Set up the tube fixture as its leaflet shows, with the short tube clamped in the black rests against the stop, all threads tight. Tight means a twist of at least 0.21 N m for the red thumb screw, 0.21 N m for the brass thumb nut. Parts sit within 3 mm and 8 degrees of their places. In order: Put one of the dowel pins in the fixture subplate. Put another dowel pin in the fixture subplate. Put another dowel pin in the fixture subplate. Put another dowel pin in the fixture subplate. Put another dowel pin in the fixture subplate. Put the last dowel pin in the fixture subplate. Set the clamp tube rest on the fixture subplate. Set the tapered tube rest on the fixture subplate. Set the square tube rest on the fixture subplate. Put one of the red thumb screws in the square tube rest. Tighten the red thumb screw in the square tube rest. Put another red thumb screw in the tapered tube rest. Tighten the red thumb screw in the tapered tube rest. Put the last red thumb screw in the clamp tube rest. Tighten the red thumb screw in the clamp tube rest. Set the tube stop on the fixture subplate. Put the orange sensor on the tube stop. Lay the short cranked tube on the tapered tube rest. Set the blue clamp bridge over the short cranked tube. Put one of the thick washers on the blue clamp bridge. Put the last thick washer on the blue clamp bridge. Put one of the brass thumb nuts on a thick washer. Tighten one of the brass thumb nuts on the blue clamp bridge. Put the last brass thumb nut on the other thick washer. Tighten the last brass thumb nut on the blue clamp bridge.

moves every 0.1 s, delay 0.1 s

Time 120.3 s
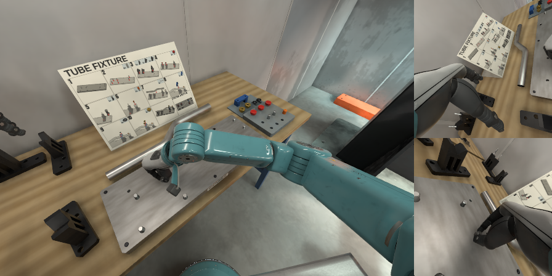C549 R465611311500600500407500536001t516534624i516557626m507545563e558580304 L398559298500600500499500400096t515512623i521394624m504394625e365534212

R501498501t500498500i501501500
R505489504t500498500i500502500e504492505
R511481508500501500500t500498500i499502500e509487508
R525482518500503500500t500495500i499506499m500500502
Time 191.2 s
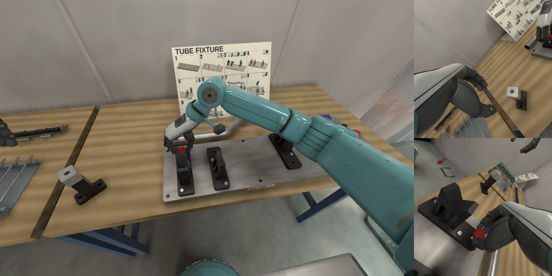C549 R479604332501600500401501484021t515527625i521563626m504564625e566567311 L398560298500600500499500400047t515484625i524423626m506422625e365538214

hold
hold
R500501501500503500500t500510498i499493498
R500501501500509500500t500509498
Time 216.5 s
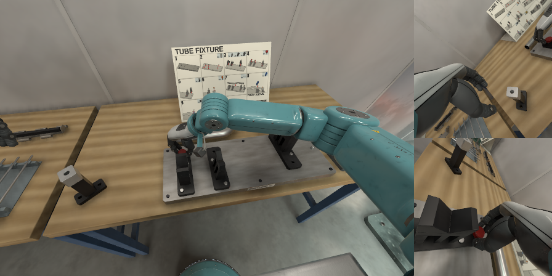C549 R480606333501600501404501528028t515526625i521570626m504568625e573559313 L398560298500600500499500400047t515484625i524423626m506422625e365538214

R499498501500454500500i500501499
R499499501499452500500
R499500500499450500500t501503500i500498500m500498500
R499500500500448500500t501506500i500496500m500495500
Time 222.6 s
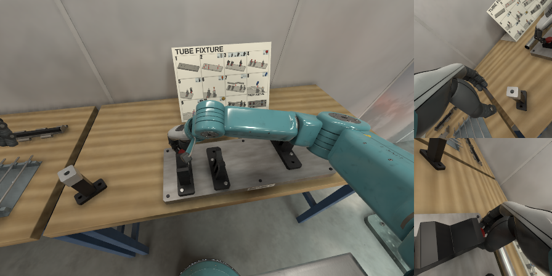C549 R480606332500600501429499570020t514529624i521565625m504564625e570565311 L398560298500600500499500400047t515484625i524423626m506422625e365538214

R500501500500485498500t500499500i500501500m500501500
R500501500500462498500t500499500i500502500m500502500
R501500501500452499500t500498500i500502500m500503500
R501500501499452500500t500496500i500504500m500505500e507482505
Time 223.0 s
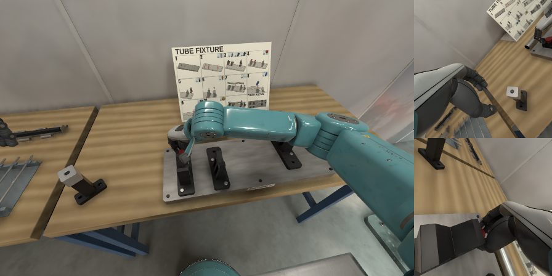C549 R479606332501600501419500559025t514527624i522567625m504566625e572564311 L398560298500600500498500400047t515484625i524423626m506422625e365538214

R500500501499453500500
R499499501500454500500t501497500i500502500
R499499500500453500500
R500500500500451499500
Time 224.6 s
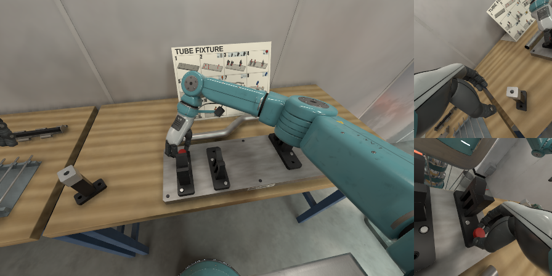C549 R479606333501600502428502431019t514529624i522564625m504563624e554556315 L398559298500600500498500400047t515484625i524423626m506422625e365538214

R500499500500549501500t503518494i499488496m500497499
R500500500500546501500t502516495i499489497
R500500499499545501500t502513496i499491497m501498499e520504496
R500500500499546501500i499490497e510513495
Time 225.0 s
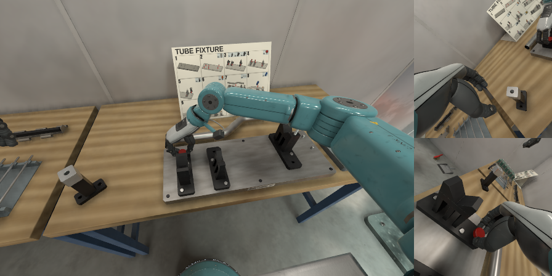C549 R480606333501600502400502495020t515529624i522565625m504563624e571556314 L398560298500600500498500400047t515484625i524423626m506422625e365538214

R500500500500547501500i499489497
R500500500500549501500t503515496i499488497m500496499
R500500500500545501500t502511497i499491498m500497499
R500500500501529501500t500502500i500498500m500499500
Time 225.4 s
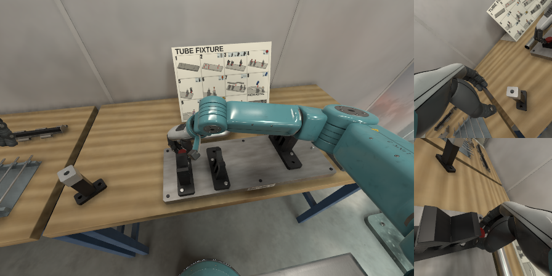C549 R480606332501600501420500560021t515529624i521566625m504564624e572561312 L398559298500600500498500400047t515484625i524423626m506422625e365538214

R500500500501514500500t500499500i500501500m500501500
Rt500499500i500502500m500502500
Rt500499500m500502500
Rt501498500i500502500m500503500
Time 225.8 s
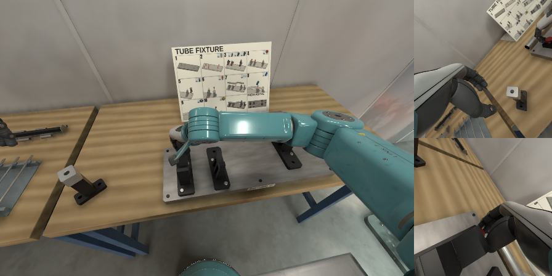C549 R480606332500600502440498580024t514527624i521567626m504565625e568564312 L398559298500600500499500400047t515484625i524423626m506422625e365538214

Rt501496500i500503500m500503500
hold
R500500500500499500500m500502501
R500500500499483499500
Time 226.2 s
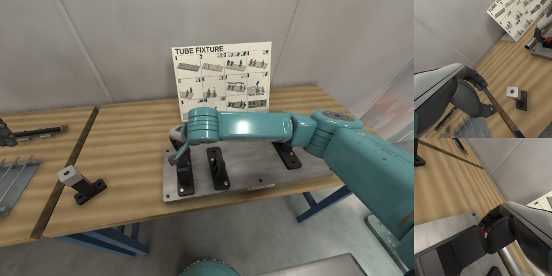C549 R480606332500600502440499580031t515523624i521570626m504568625e568564312 L398559298500600500498500400047t515484625i524423626m506422625e365538214

R500500500499463499500m500502500
R500500501500453500500
R500500501500453500500m500501500e509482504
R500499501500455500500
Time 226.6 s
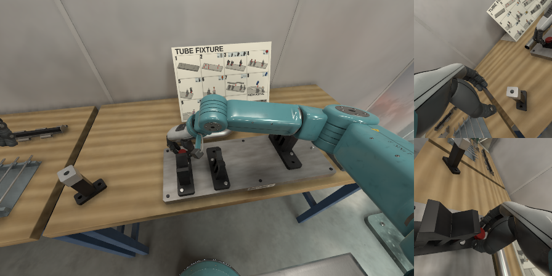C549 R480606332501600501408500539032t515523624i521571626m504570625e573560312 L398559298500600500498500400047t515484625i524423626m506422625e365538214

R500499501499455500500
R499499500499454500500
R500500500500451500500
R500500500500449500500t500504500i500494500m500496500
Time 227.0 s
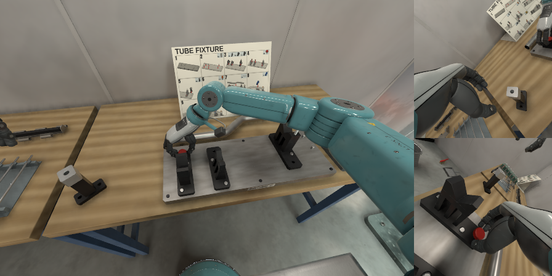C549 R480606333501600501404501472033t515523624i521571626m504571625e569557314 L398559298500600500499500400047t515484625i524423626m506422625e365538214

R499500500500448499500t500505500i500493500m500495500
R499500500500448499500t500505500m500495500
R500500499500448499500t500504500i500498499m500496500e436481492
R500500499501455499500t501507498i499492498m500498499
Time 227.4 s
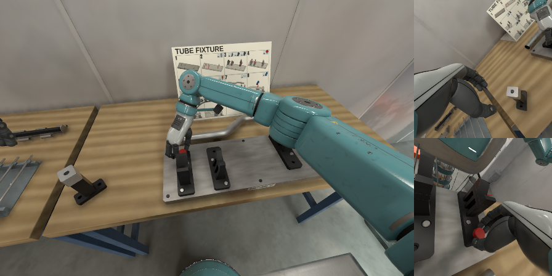C549 R480606332500600500450500413024t515526625i521566626m504566625e548556314 L398559298500600500499500400047t515484625i524423626m506422625e365538214

R500498500t501519494i499486495m500495498
R500499500501502499500t502527490i499481493m500493497
R500500501501526499500t501526491i499484494m500495498e534503510
R500500501501543500500i499483494m501495498
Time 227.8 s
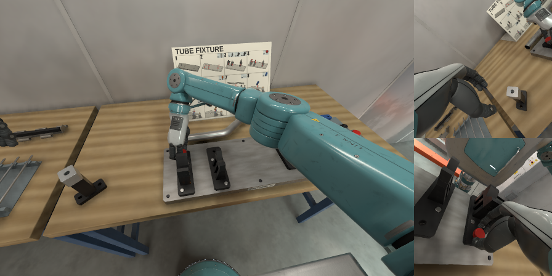C549 R480606332500600501469501405020t516528624i521563625m504563624e535552312 L398560298500600500498500400047t515484625i524423626m506422625e365538214

R500499501500549500500t501523493i499484495
R500499501500550501500t502521493i499485495m500496498
R500500501501550501500t502518495i499486496m500496499
R500500501501549501500t502515495i499488496m500497499
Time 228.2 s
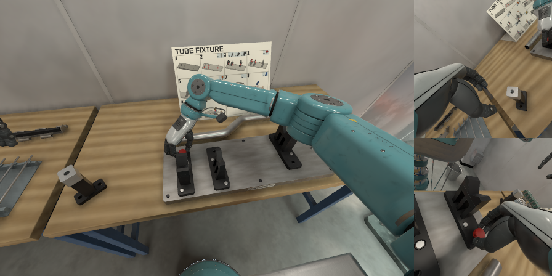C549 R480606332501600501415502448020t515528624i521564625m504563624e558555315 L398559298500600500498500400047t515484625i524423626m506422625e365538214

R500499501500547501500t501514496i500489497m500498499
R501500500500545501500t501512497i500490497m500498499
R501500500500544501500e515514494
R501500500500546501500t502512497e504529492
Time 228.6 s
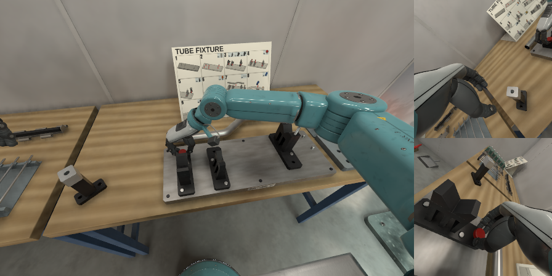C549 R480606332501600501401501514021t514528624i522564626m504564624e572553314 L398559298500600500498500400047t515484625i524423626m506422625e365538214

R501500501501548501500t503512497
R500500501501548501500t503510498i499491498
R500500501501536501500t501504499i499496499m500499500
R501500500501518500500t499500500i500501500m500501500
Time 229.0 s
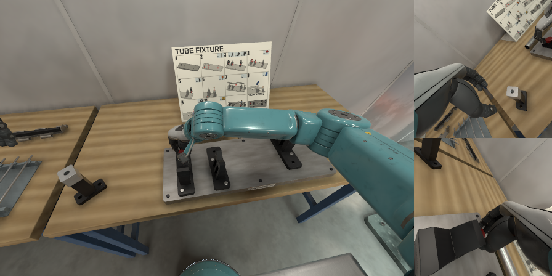C549 R479606332500600501432499573021t514528624i522564626m504564624e571563312 L398559298500600500499500400047t515484625i524423626m506422625e365538214

R501500500500490499500t499499500m500502500
R501501500499465499500t499498500i500501500m500502500
R500500500500453499500t500498500i500502500m500503500
R500500500500453500500t500496500i500504500m500505500e508481504
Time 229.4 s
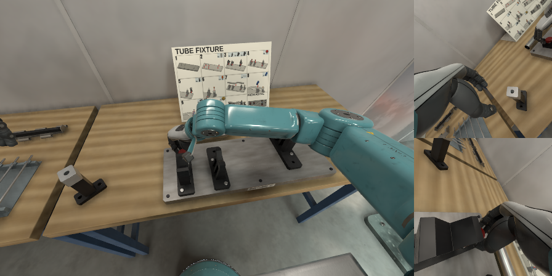C549 R480606332501600501416500555025t513526624i522567626m504566625e572562312 L398559298500600500498500400047t515484625i524423626m506422625e365538214

R500499501500454500500t501497500i499505499m500503500
R500499501500455500500i499503499m500502500
R499499500499454500500t501499500m500501501
R499499501499451500500
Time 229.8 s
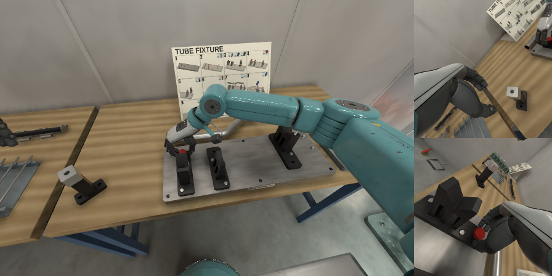C549 R480607333501600502401501490032t514523624i521571625m504570625e571557314 L398560298500600500499500400047t515484625i524423626m506422625e365538214

R499499500500449500500t501505500i500497500m500497500
R499500500500448500500i500496500m500495500
R500500500500448499500t501505500m500495500
R500500499500448499500t500504500i500496500m500495500e436481493
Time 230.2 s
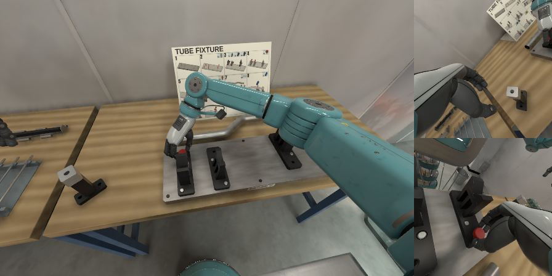C549 R480606333500600501435500424026t515527624i521568625m504567625e554557314 L398559298500600500499500400047t515484625i524423626m506422625e365538214

R499500499501455499500t500499500i500496500
R499499500t500502499i500499500m500499500
R500500500501502499500t501517495i500492497m501496498
R501501501501527499500t503530489i499485494m501492496e535504510
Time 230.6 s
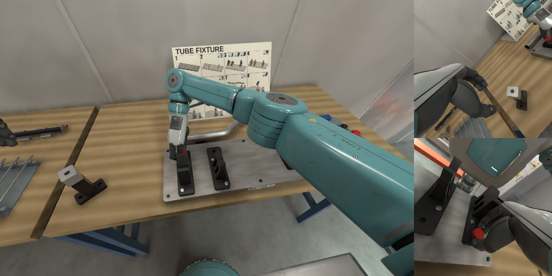C549 R480606332499600501477501403024t515526624i521565625m504563625e534552311 L398560298500600500499500400047t515484625i524423626m506422625e365538214

R501500500500543499500t503532488i499483494m501492496
R501500500500549500500t504529489i499482494m500492497
R501500500500550501500
R501500499500550501500t505526490i499484494
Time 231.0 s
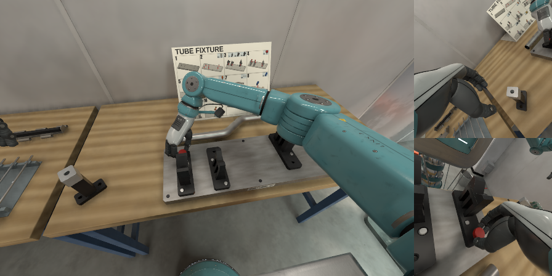C549 R480607333501600502425502433019t514529624i522565625m504563624e552555315 L398560298500600500498500400047t515484625i524423626m506422625e365538214

R500500499500549501500t505524492i499486495m500493497
R500500499500547501500t505521493i499487496m500494498
R500500499500544501500t505520494i499488497
R500500499500544501500t504519494m501495498e514514494
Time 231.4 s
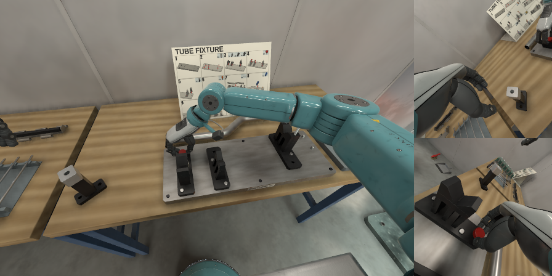C549 R480607333502600501400502498020t514529624i522565625m504563625e570555314 L398560298500600500498500400047t515484625i524423626m506422625e365538214

R500500499501546501500t504517495i499489497e505529492
R500500499501549501500t504516496i499490497m501495498
R499500500501549501500t504513497i499491498m500495499
R500500500501536501500t502505499i499496499m500498499
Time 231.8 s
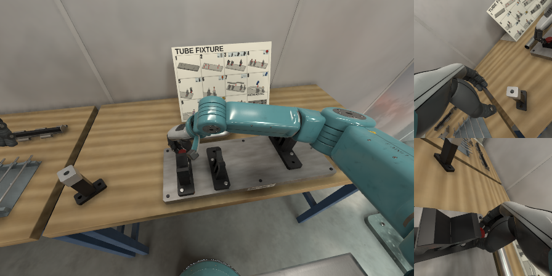C549 R480606332501600501421501562020t513529624i522565625m504564625e572562312 L398559298500600500498500400047t515484625i524423626m506422625e365538214

R500500500501519501500t501500500i500501500m500500499
R500500501501508500500t502499500i500502500m500501500
Rt502499500i500502500m500501500
Rt501498500i500502500m500502500
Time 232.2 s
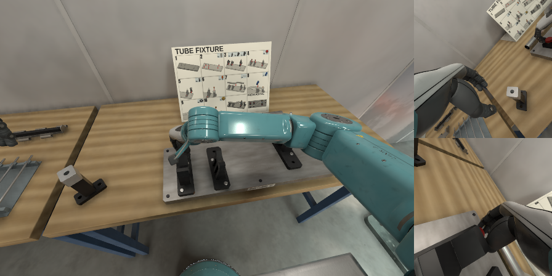C549 R480606332500600501440499580024t513527624i522567625m504565625e568565312 L398559298500600500499500400047t515484625i524423626m506422625e365538214

R500500500t501496500i500504500m500504500
Rt501496499i500503500
Rt501497500i500501500m500503500
R500501500500487500500m500502500
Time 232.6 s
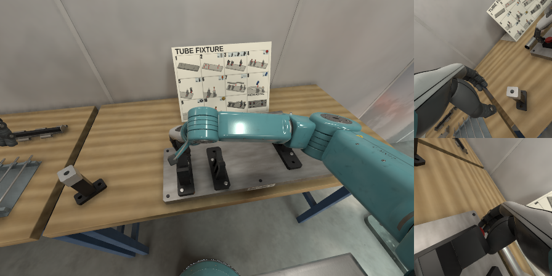C549 R480606332500600502440499580031t514524624i522571625m504569625e568565312 L398559298500600500498500400047t515484625i524423626m506422625e365538214

R500501500499466499500
R501500500499454499500t501500500i499500500
R500499501500453500500e511481504
R500499501500454501500
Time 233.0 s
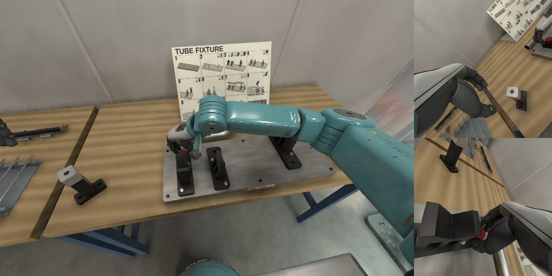C549 R480607332502600501406501534032t515523624i521570625m504570625e573560312 L398559298500600500499500400047t515484625i524423626m506422625e365538214

R499499501499455500500
R499499500499455500500
R499499500500452500500
R500500500500449500500t500502500i500498500m500498500
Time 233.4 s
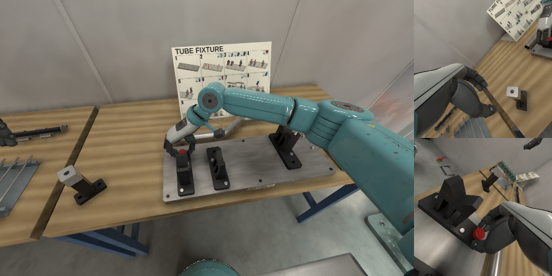C549 R480606333501600501406501467032t515523624i521570625m504570625e566558314 L398559298500600500499500400047t515484625i524423626m506422625e365538214

R500500500500448499500t500504500i500495500m500496500
R499500500500448499500m500496500
R499500499500448499500t500504500i500495500m500496500e437482494
R500500499500452499500t500503500i500501500m500496500
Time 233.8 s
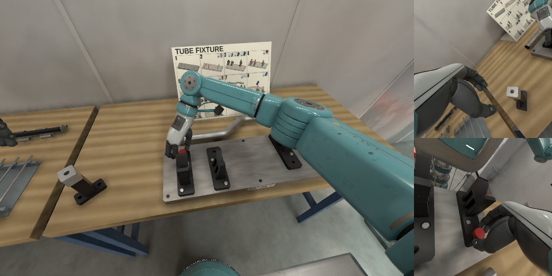C549 R479607332500600501447501415025t515526624i521566625m504567625e549557314 L398559298500600500499500400047t515484625i524423626m506422625e365538214

R500499500501472499500t501506499i500496499m500499500e462485491
R500499500501497499500t502521494i500486496m500495498
R501500501501520499500t503534487i499478492m500491496
R501500500501535500500t503533486
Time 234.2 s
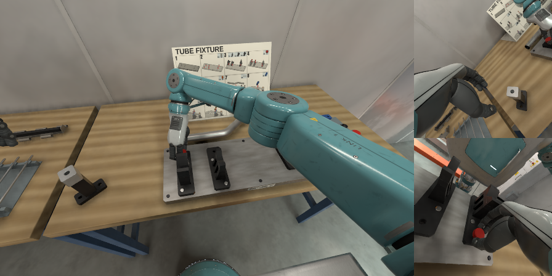C549 R480607332500600501472501404020t515528624i521564625m504563624e534551312 L398560298500600500499500400047t515484625i524423626m506422625e365538214

R500500500501542500500t505531488i499479492m501491497
R499500500500544501500t507527490i499481493m501492497
R499500501500544501500t509523492i499484495m501493498
R499499501500542501500t509516496i498490497m500495499
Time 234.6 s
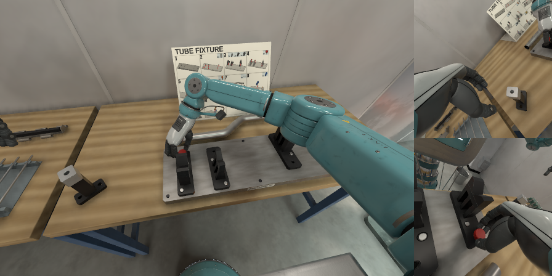C549 R480607332501600501422502438018t508529623i523562625m504563624e555556315 L398560298500600500498500400047t515484625i524423626m506422625e365538214

R500499501500529501500t505505499i499497499m500498499
Rt503499500i500501500m500501500
R500500501500486500500t502499500i500501500m500502500e489497502
R500501501500464499500t501498500i500501500m500502500
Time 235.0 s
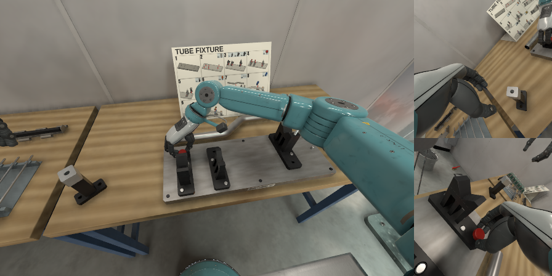C549 R480606333500600502407501464021t508528623i523565625m504564625e566557314 L398560298500600500499500400047t515484625i524423626m506422625e365538214

R500501500500454499500t501498500i500501500m500503500
R500500500500452499500t501494500i500504499m500505500
R500500500500452499500t503495500i499505499e440486492
R500500499500455499500t504497501i498505500
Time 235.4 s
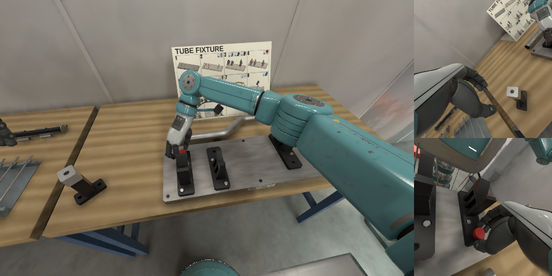C549 R480606333500600501449501414029t510524624i523568625m504568625e548555314 L398559298500600500499500400047t515484625i524423626m506422625e365538214

R500499499500472499500t504500501i499502501m500502501e460486490
R500499500500490499500m500501500
R501499501501498499500t502501500i500499500m500501500
hold
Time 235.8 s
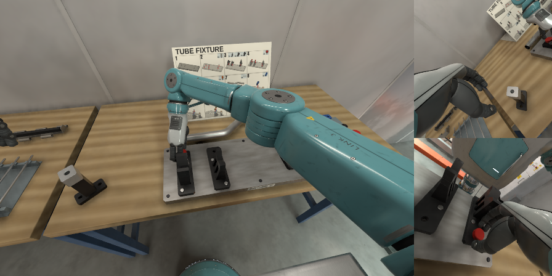C549 R480606333500600501481501402033t514523624i521571626m504571625e532550311 L398560298500600500498500400047t515484625i524423626m506422625e365538214

Rt501500500
hold
hold
hold
R500501501
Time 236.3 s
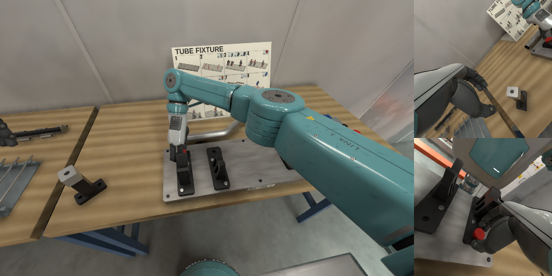C549 R480606332500600501482501402033t515523624i521571625m504571625e532550311 L398560298500600500499500400047t515484625i524423626m506422625e365538214

hold
hold
hold
R500499502499502500500t500505500i500495500m500495500
R500499503499503501500
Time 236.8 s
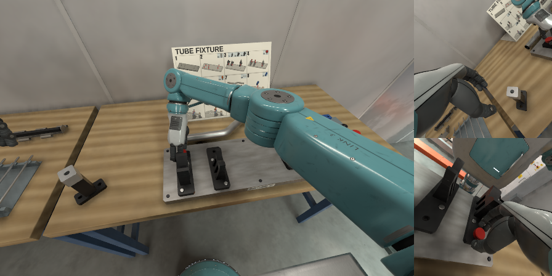C549 R480607333501600501481501402033t515523624i521571625m504571625e531550311 L398560298500600500499500400047t515484625i524423626m506422625e365538214

R499499502500503501500t500505500i500495500m500495500
R500500501500504500500t500505500i499500500m500495500
R500500501500507500500t500504500m500495500
R500500501500510500500t500504500m500500499
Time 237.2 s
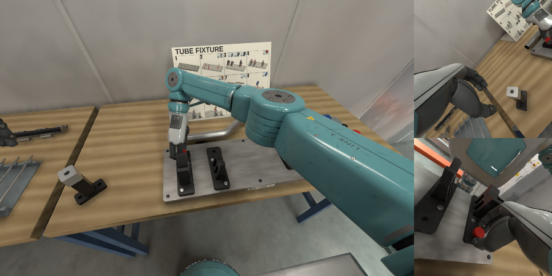C549 R480606333500600500477500403024t515529624i522569626m504566626e532550311 L398560298500600500499500400047t515484625i524423626m506422625e365538214

R501500501500511500500t500505498i500492498m500498498
R501500500500511500500t501516494i500485496m500494497
R501500500500511500500t503526489i499478493m501489496
R501500500499511500500t505528488i499478492m501489496
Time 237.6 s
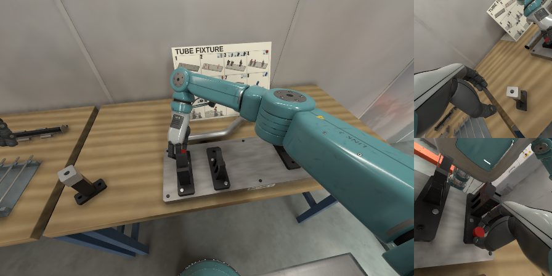C549 R480606333500600501462501407021t514531624i521568626m504565625e539551313 L398560298500600500498500400047t515484625i524423626m506422625e365538214

R501499500499510500500
R501499500500511500500t507527489i499479493
R500499500500511501500
R500499500500511501500t508527489
